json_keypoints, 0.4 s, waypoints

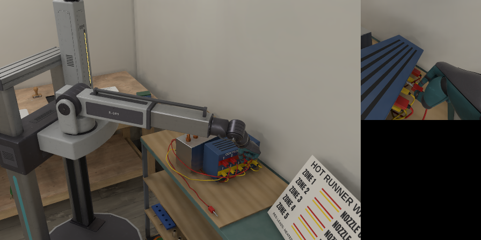R 770 206 972, -14 5 -99, 61 79 -5, 0, tips 16 38 121, 16 62 122, 7 32 70, -8 29 64, -17 31 56. Base. Camera 1029 -1101 1884, -35 80 -48, 91 41 1
{"arm": {"points": [787.7, 200.5, 1090.3, 764.2, 198.4, 972.2, 776.4, 214.2, 971.2], "thumb": [15.9, 37.6, 121.1], "index": [15.8, 61.7, 122.0], "middle": [6.7, 32.2, 70.4], "ring": [-8.1, 28.7, 63.8], "little": [-17.3, 30.6, 56.2]}, "base": [0.0, 0.0, 0.000]}

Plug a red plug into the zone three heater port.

{"arm": {"points": [782.8, 203.6, 1090.9, 759.3, 201.6, 972.9, 771.5, 217.4, 971.8], "thumb": [20.7, 72.7, 100.0], "index": [24.8, 21.0, 99.3], "middle": [6.6, 32.1, 70.2], "ring": [-8.5, 28.9, 62.3], "little": [-15.9, 30.7, 56.7]}}
